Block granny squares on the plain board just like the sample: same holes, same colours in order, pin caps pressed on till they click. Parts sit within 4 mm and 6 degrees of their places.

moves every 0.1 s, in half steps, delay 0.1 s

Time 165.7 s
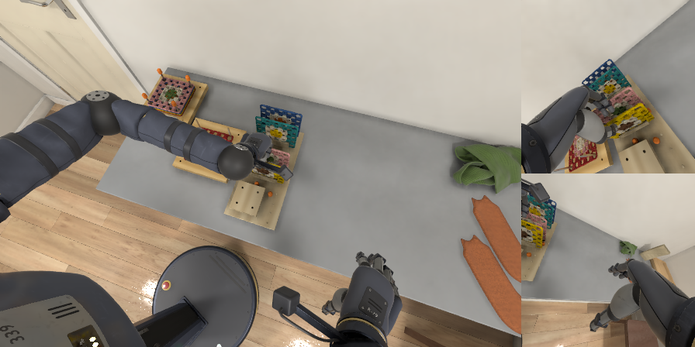C569 R531620240500600500567500574096t515488623i521606624m504606625r487607622l472604602e537583144 L492658319500600500468500405022t515472624i524435626m506434626r490460566l479461559e408604324

L500510500e501498502
hold
L500500500
Lt500496501i500506500m500505500
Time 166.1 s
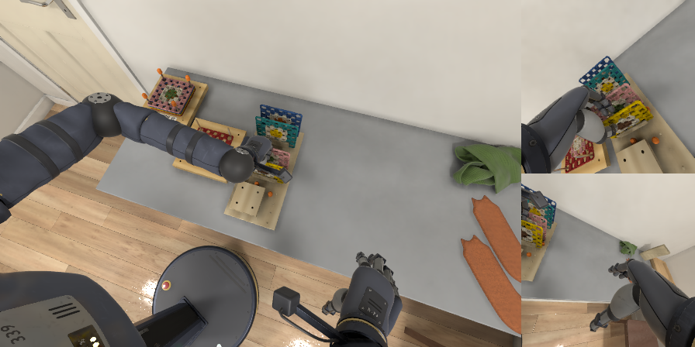C569 R532620240500600500567500574096t515488623i521606624m504606625r487607622l472604602e537583144 L492660319500600500468500405022t515472624i524435626m506434626r490460566l479461559e408604324

Lt500495501m500506500
Lt500495500i500507500m500506500
Lt500494500i499507500m500506500
Lt500494500i500507500m500506500
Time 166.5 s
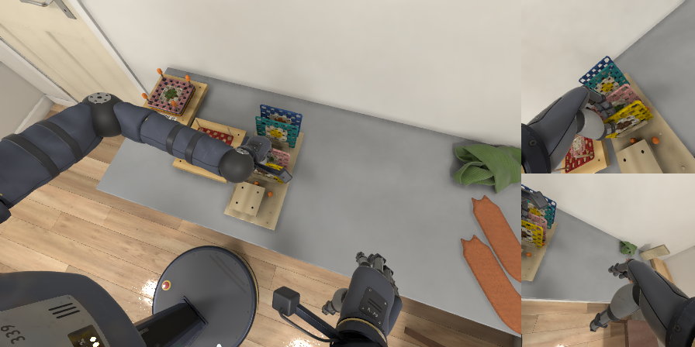C569 R531620240500600500567500574096t515488623i521606624m504606625r487607622l472604602e537583144 L492660319500600500468500405010t515466625i524442626m506441626r490460566l479461559e408604324

Lt500495500i500507500m500506500
Lt500496499i500506499m500506499
Lt500494498m500502499
Lt501486495i498507497m500504497r500500498l500500498
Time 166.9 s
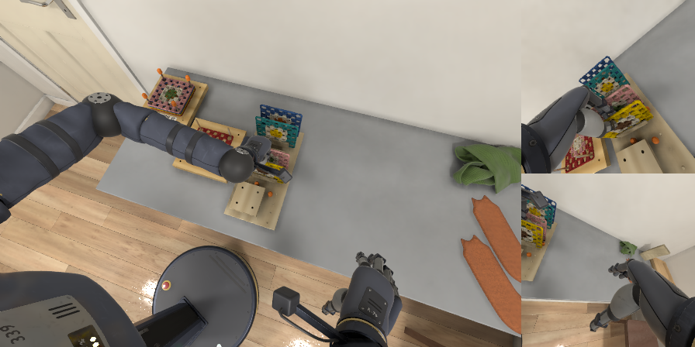C569 R531620240500600500567500574096t515488623i521606624m504606625r487607622l472604602e537583144 L492660319500600500468500405003t515465625i525447626m506446626r490460566l479461559e408604324

Lt502478492i497509496m499507496r500500497
Lt503477491i497511495m499508495l501500497
Lr500500497
Li497512495m500509496r500500497l501500498
